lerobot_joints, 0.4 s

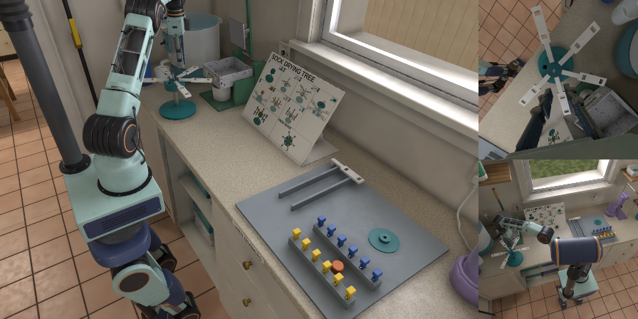R joints -46 48 13 49 -10 84 88, 424 503 238, 0 0 -100, 53 85 0, 30. Torso joints 430. Base. Camera -46 -767 793, 39 67 -63, 86 -51 0
{"j1.pos": -46.2, "j2.pos": 47.8, "j3.pos": 13.4, "j4.pos": 49.2, "j5.pos": -9.9, "j6.pos": 83.9, "j7.pos": 88.2, "grip.pos": 22, "t1.pos": 430.4, "forward.pos": 0.0, "left.pos": 0.0, "turn_left.pos": 0.0}

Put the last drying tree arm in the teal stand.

{"j1.pos": -46.0, "j2.pos": 47.5, "j3.pos": 13.4, "j4.pos": 49.6, "j5.pos": -9.8, "j6.pos": 83.8, "j7.pos": 88.1, "grip.pos": 22, "t1.pos": 430.4, "forward.pos": 0.5, "left.pos": -8.2, "turn_left.pos": 0.0}
